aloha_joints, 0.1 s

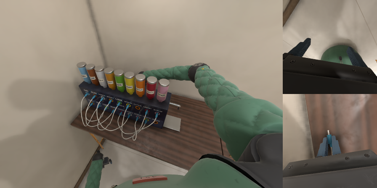R joints 73 30 -106 63 77 -90 161, 857 -346 816, -28 -42 -87, -84 54 1, 13. L joints -13 5 -6 81 4 -68 6, 439 243 429, 0 0 -100, 0 -100 0, 110. Torso joints 847. Base. Camera 139 -24 1607, 66 -19 -72, -28 -96 0
[-0.219, 0.090, -0.112, 1.411, 0.066, -1.179, 0.104, 1.00, 1.272, 0.528, -1.852, 1.105, 1.338, -1.564, 2.818, 0.12, 0.847, 0.000, 0.000, 0.000]

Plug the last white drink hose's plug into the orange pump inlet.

[-0.219, 0.090, -0.112, 1.411, 0.066, -1.179, 0.104, 1.00, 1.272, 0.528, -1.852, 1.105, 1.338, -1.564, 2.818, 0.00, 0.847, 0.000, 0.000, 0.000]
